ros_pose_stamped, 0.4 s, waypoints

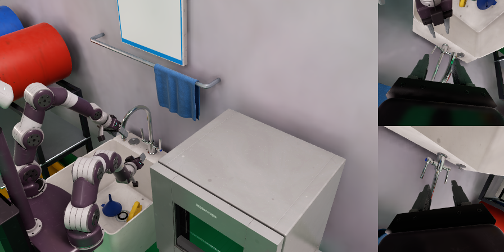R 596 111 984, 83 47 -30, -56 69 -46, 50. L 529 147 1165, 54 -4 -84, -27 94 -22, 57. Camera -392 -1087 2308, 61 53 -59, 65 -76 -1
right_pose: {position: {x: 0.5959, y: 0.1112, z: 0.9842}, orientation: {x: -0.394, y: 0.705, z: 0.002, w: 0.590}}
right_gripper: {position: 0.0504}
left_pose: {position: {x: 0.5287, y: 0.1469, z: 1.1645}, orientation: {x: -0.160, y: 0.946, z: -0.069, w: 0.272}}
left_gripper: {position: 0.0570}

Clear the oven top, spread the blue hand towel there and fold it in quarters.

right_pose: {position: {x: 0.6302, y: 0.0504, z: 1.0155}, orientation: {x: -0.393, y: 0.655, z: -0.096, w: 0.638}}
left_pose: {position: {x: 0.5753, y: 0.1232, z: 1.1606}, orientation: {x: -0.216, y: 0.888, z: -0.145, w: 0.378}}
